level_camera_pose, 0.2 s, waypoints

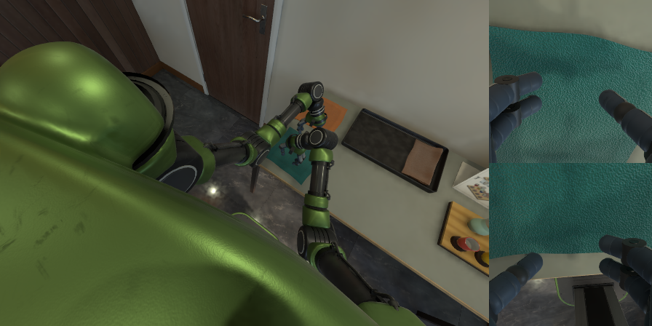R 214 721 360, 0 100 0, 79 0 -61, 50, tips 0 -34 146, 12 33 147, -12 33 147. L 321 720 497, 0 100 0, 79 0 -62, 50, tips 0 34 146, 12 -33 147, -12 -33 147. Base. Head 37 65. Camera 807, 0 91 42, 100 0 0
R554680340500600500579500439050t500500500i500500500m500500500 L580680374500600500579500438050t500500500i500500500m500500500 B500500500 E500500

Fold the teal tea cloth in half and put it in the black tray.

R554684340501600500578499437050 L580684374500600501578501437050
